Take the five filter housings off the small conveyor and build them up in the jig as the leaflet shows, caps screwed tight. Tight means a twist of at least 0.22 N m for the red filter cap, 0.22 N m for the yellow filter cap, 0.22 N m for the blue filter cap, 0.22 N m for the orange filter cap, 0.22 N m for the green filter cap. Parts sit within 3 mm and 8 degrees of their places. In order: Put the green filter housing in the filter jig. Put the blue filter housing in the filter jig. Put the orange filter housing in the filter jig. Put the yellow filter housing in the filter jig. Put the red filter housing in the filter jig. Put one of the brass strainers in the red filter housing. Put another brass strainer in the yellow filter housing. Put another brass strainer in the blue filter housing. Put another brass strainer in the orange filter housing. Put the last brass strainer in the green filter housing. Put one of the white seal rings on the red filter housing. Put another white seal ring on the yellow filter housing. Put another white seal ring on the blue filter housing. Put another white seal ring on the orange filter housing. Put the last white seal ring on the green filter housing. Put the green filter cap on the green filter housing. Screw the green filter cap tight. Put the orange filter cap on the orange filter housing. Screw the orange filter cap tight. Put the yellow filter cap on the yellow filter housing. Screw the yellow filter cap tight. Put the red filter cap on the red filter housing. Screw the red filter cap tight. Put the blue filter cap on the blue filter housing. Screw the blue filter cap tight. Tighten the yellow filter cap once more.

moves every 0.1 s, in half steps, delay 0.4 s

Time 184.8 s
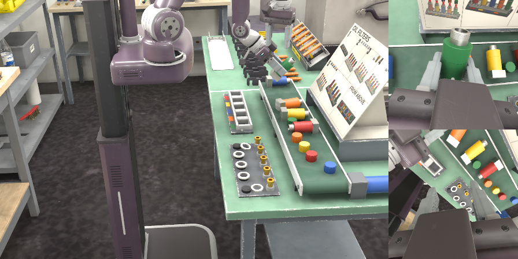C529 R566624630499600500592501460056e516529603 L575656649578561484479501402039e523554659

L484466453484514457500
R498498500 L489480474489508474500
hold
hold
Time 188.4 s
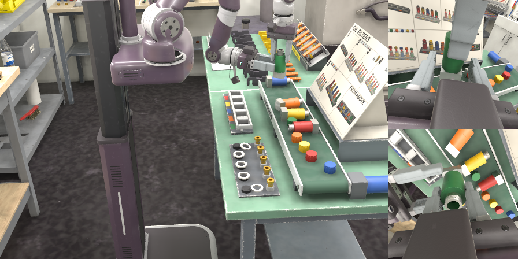C529 R568638630500600500592500462040e521536606 L561644635592517464463500407056e521565651

R410580494500588500500 L474504634509458568500
R410580492500588500500 L470502633505456567500
R418582491500580500500 L468502629499456568500
R432580493500566500500 L467498627493454570500
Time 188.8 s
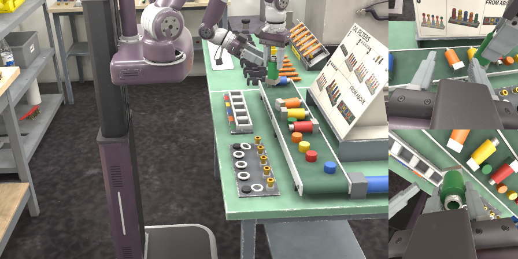C529 R558648630501600500572499431040e519538609 L554646657582556485482500402056e516542666

R454570494500544502500e518548531 L467496623489456567500e481474534
R474556497500522502500e512524516 L468494617485458563500e500496561
R488530496500508500500e513526512 L471492597485466552500e507502539
R496508497e503506505 L473492581486472541500e517516557
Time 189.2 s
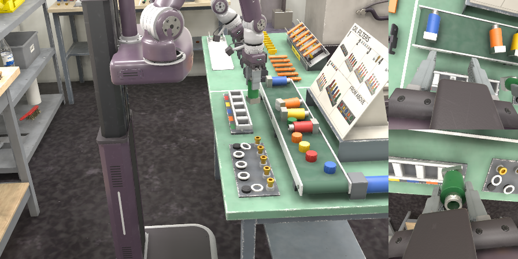C529 R541667629501600500520500402040e520546615 L548646684548588505513499401056e508527681

Re502500500 L482494544493484523500e513510526
L492496515499494510500e510506514
hold
hold
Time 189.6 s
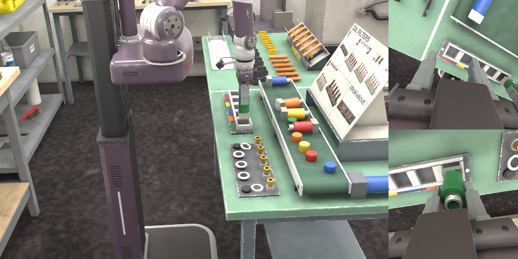C529 R536677628500600500504500400040e522552618 L543645706507600502539499408056e508527692

hold
hold
R500496500
hold
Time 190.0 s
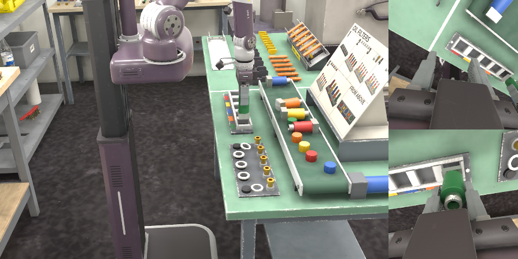C529 R536677628500600500505500400040e522552618 L542645710500600500543500410056e509528694

hold
R498496498
hold
hold
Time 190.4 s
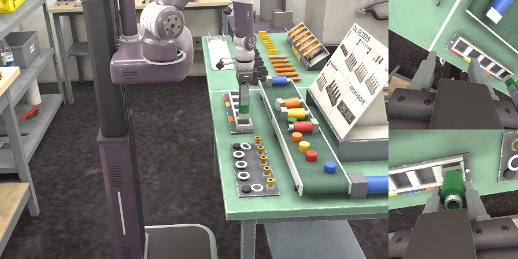C529 R536677629500600500505500400040e522552618 L542645710500600500543500410056e509528694

R496502499
R496508499
R496518499
R496526499500502500500
R496530497
R496528497
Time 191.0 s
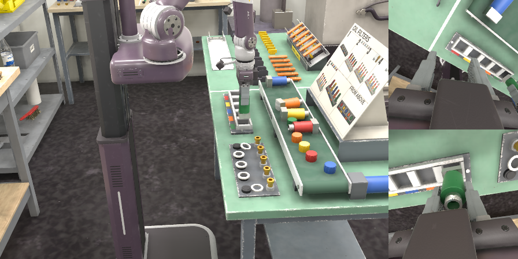C529 R536678629500600500505500400040e523553619 L542645710500600500543500410056e509528694

R498524498
R498518498
hold
hold
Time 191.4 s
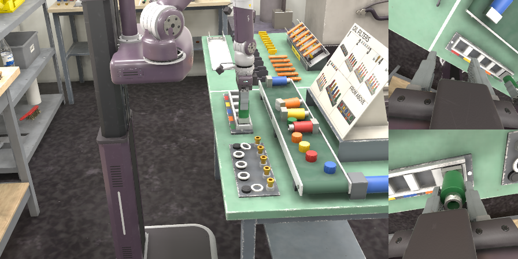C529 R536684629500600499504499400040e524559621 L542645710500600500543500410056e509528694

R498498498
hold
hold
hold
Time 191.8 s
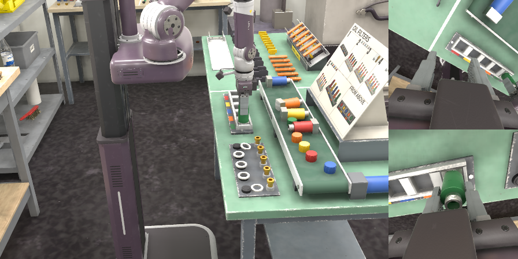C529 R536687629500600500504500400040e525561621 L542645710500600500543500410056e509528694

R498500498
hold
hold
R498500498500500500517
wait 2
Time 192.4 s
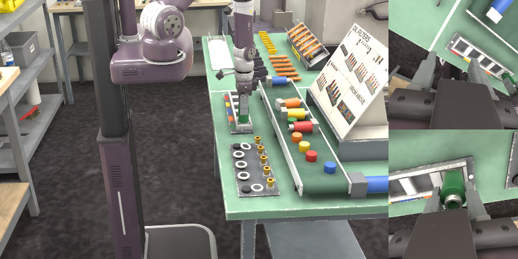C529 R536687629500600500504500400040e525561621 L542645710500600500543500410056e509528694

hold
R496486497 L511510491500506500500
R496464497 L535530483500514500500
R498442498 L562550474500524500500
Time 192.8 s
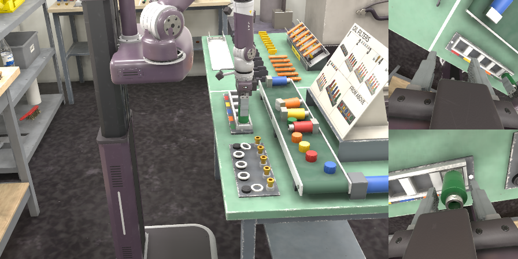C529 R536687629500600500504500400057e525562621 L542645710500600500543500410056e509528694

R500424498 L585568465500532498500
R500420498 L598580459500534498500
R498430498 L601584457500534498500
R498454498 L590576460500530498500
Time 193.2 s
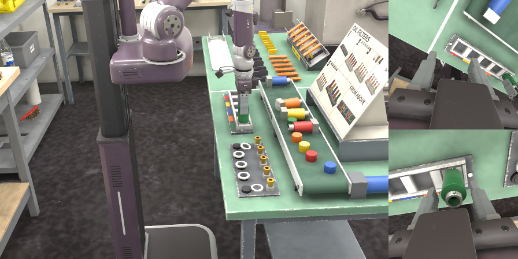C529 R536680629501600500504500400057e523555620 L549651707499600500534500406056e516534694

R496478497 L575560468501524496500
L549540478499516496500
L524516489
L505502495
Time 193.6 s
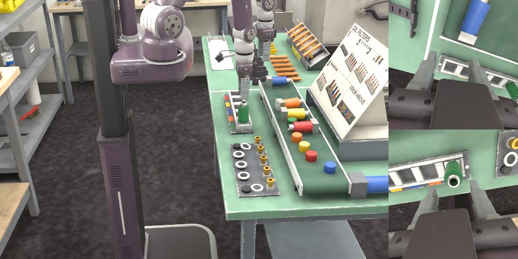C529 R536667629501600500504500400057e518543616 L567667700499600500513501401056e532553689

hold
hold
hold
hold
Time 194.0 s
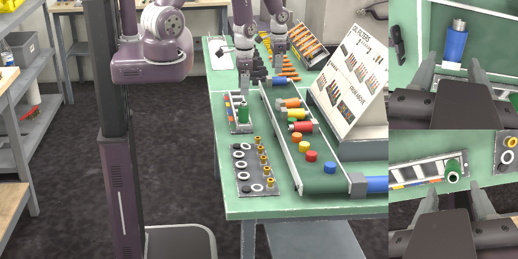C529 R536666629500600500504500400057e518542615 L576674696500600500504500400056e536560688

hold
L498498498
hold
hold
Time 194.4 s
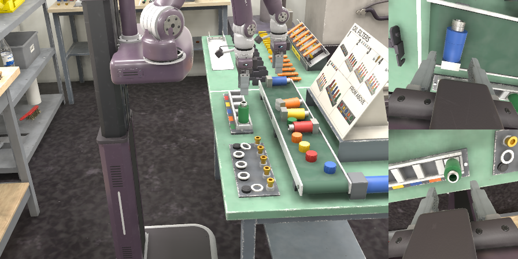C529 R536666629500600500504500400057e518543615 L576674696500600500504500400056e536560688

L500518498
L500540498
L500556498
L500560498
L498550498
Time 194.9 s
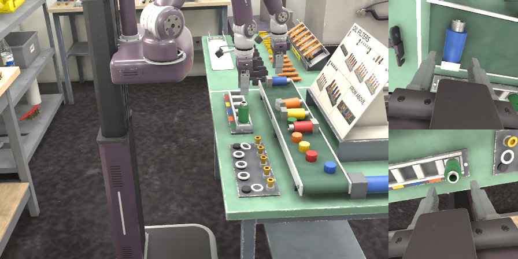C529 R536666629500600500504500400057e518543615 L576675696500600500504500400056e536561688

L496532497
L496514497
hold
hold
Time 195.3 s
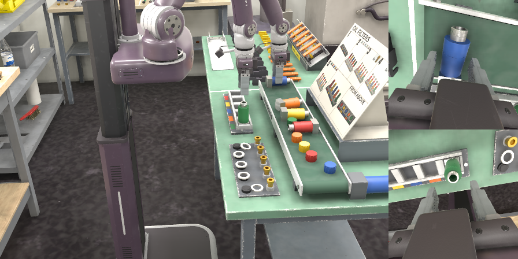C529 R536666629500600500504500400057e518543615 L577688696500600500504500400056e539572688

hold
L500498498502500500460
L498498498502500500460
L498498498500500500461
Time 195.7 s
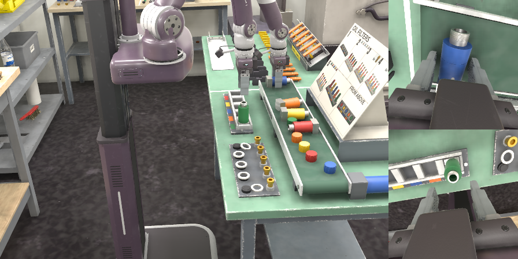C529 R536666629500600500504500400057e518543615 L576689696500600500504500400056e539573688

hold
L498494500
L498478500
L498458500
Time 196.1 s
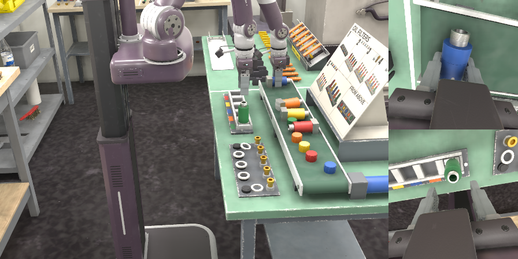C529 R536666629500600500504500400057e518543615 L576690696500600500504500400039e539573688

L498440498
L498428498
L498430498
L498446498
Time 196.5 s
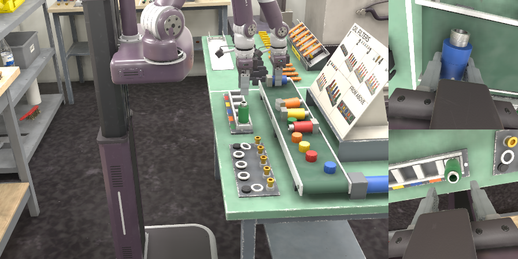C529 R536666629500600500504500400057e518543615 L576684696500600500504500400039e539570688

L500470498
hold
L498496498
hold
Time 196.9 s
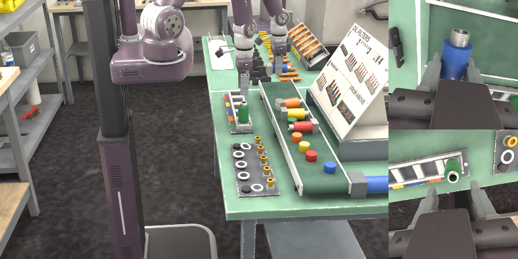C529 R536666629500600500504500400057e518543615 L576673696500600500504500400039e536559688

hold
hold
hold
L496494497
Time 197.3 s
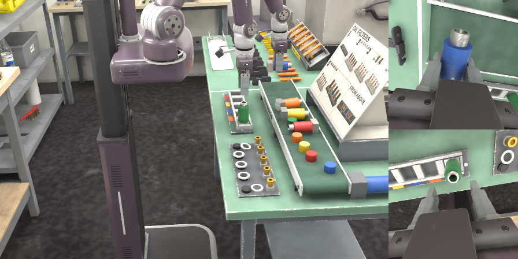C529 R536666629500600500504500400057e518543615 L576672696500600500504500400039e535559687

hold
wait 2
R520482505502482500500 L501492480504504484500
R541466512502462500500 L503488460507506467500
R552458515500450500500 L503484446506508456500
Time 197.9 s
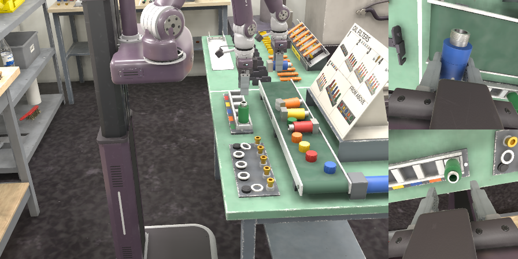C529 R536666629500600500504500400057e518543615 L576672696500600500504500400039e535558687

R554456517500446500500 L502482442504510454500
R560452520500444500500e507496495 L502480440504510452500e467490461
R573442526502432500500e507498495 L505478430502512444500e463504457
R583434527502420500500e515498492 L503474416499514435500
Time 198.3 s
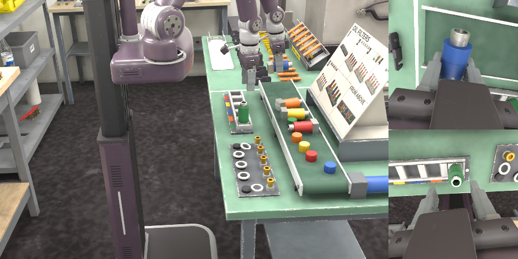C529 R544659631500600500531500405057e518540614 L577670688524597503500503400039e532553683

R587430528502416500500 L502470409495516431500
R583436525500420498500 L502468407494518428500
R570448522500434498500 L500470407489518430500
R552460517500450498500 L498468409485520429500
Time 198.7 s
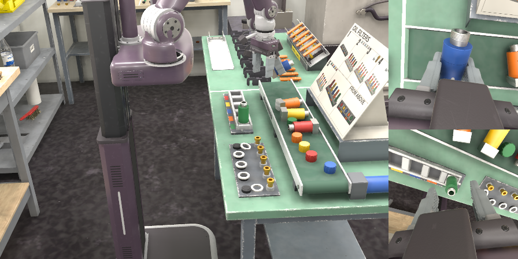C529 R558648636499600501569501428057e520539611 L578667676557582502495506400039e526553674

R525478509500472500500 L494468408483520431500
R506492503 L490466412481520435500
L488470426481518443500
L489478444486514458500
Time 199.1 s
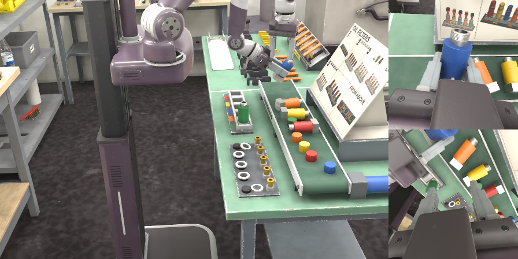C529 R574637641500600500596500472057e524541611 L579660655591538486483504401039e526567664

L492488469491508477500
L495494489
hold
hold
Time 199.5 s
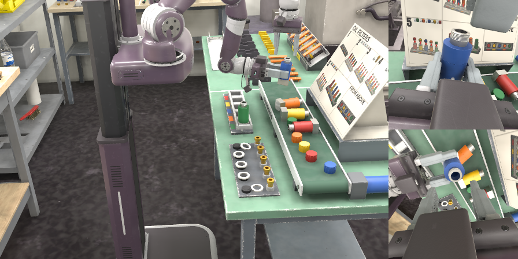C529 R574636641499600500596501473057e524541612 L578655642597504475474501403039e525585656

hold
hold
L498498500
hold
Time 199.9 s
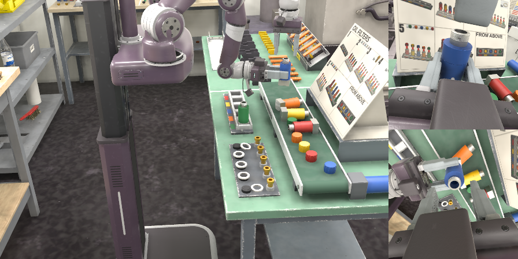C529 R574636641499600500596501473057e524541612 L578655641596500473473500404039e525587655

R498498500
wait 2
R498502500
R500516500 L498498500500500498500
R502534500
R500548500
R498554498500500498500
R498544498
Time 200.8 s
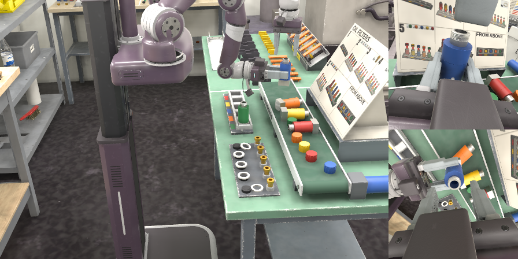C529 R575637642499600500596501473057e525543612 L578655641596500473473500404039e525587655

R496530499 L498496498
R498512500
R496502499500500500460
R496498497500500500460
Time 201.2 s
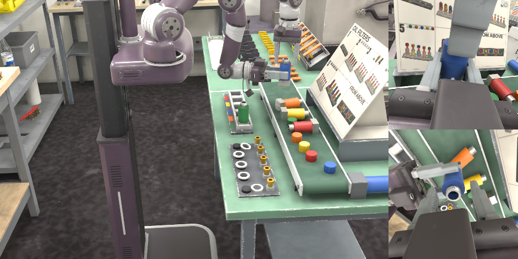C529 R575648642500600500596500473057e528548614 L578655641596500473473500404039e525587655

R498498500500500500460
R498498500500500500490
R498498500500500500490 L498498500500500500517
R496498499500500500490
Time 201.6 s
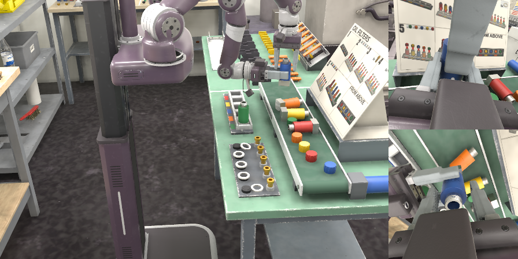C529 R575650642500600500596500473040e528549614 L578655641596500473473500404039e525587655

hold
hold
L494498499
L475498505
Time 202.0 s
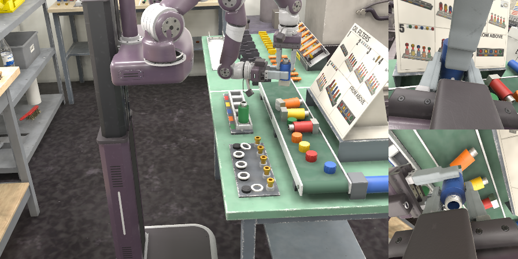C529 R575651642500600500596500473040e528550614 L578655641596500473473500404056e525587655

L454498514
L433498529501498506500
Re502502500 L427498549504492515500e476474525
Re502504500 L435496576506482531500e474440541
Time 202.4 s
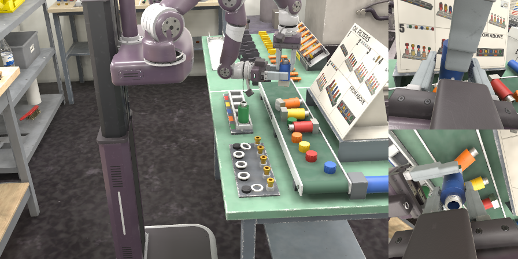C529 R575651642500600500596500473040e528550614 L577655641596500473473500404056e525587655

R494498501500504498500 L444494601508474545500
R479506509500518498500 L450492618509466556500
R459514519500538500500 L453490627506462561500
R436524528500558500500 L450488630499458564500
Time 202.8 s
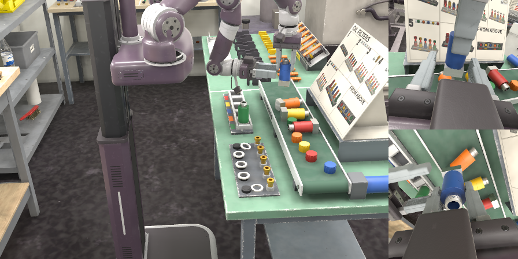C529 R575651642499600500596500473040e528550614 L563655652597513479479500402056e521581660

R420532536500570500500 L446488630495456566500
R412536539500576500500 L444486628491454565500
R410536540500578500500 L441484625487452565500
R412536540500578500500 L439482623481452564500
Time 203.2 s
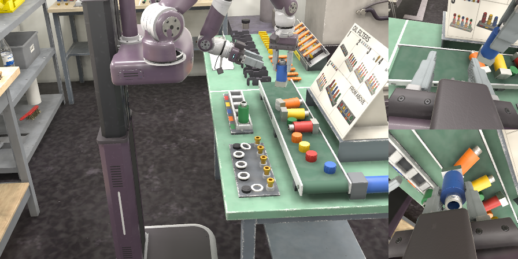C529 R570653645500600500589500455040e525549617 L554654674588548500501500400056e517555676

R414538539500576500500 L439480621475452563500
R423544534500566500500 L440478617472454561500
R436548528502554500500 L443478607468456556500
R457550516502536500500 L451478590470464544500
